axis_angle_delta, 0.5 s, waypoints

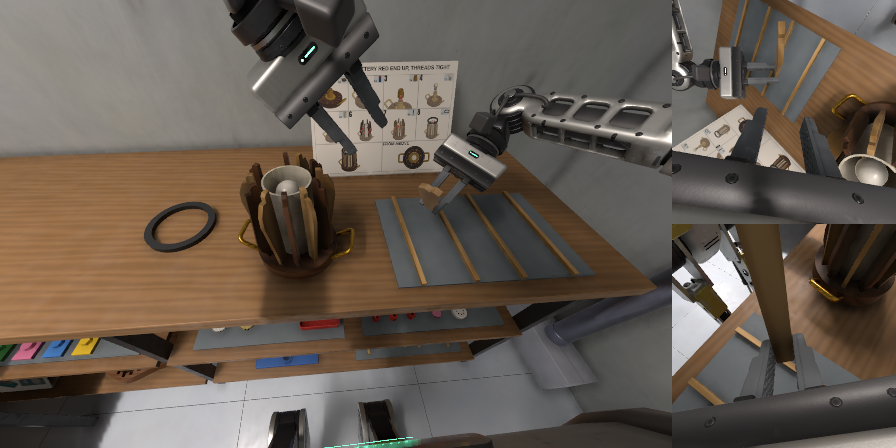R 426 -220 128, -38 64 -67, 73 65 21, 20. L 384 -62 301, 15 -60 -79, -19 77 -61, 36. Base. Head -5 48. Camera 119 -7 429, 67 -6 -74, -9 -100 0

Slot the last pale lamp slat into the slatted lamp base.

right position: -0.5 1.4 0.1; rotation: -0.03 0.44 -0.90 21.5; gripper: 0.0
left position: 0.0 0.0 -0.1; rotation: 0.70 0.71 -0.06 0.1
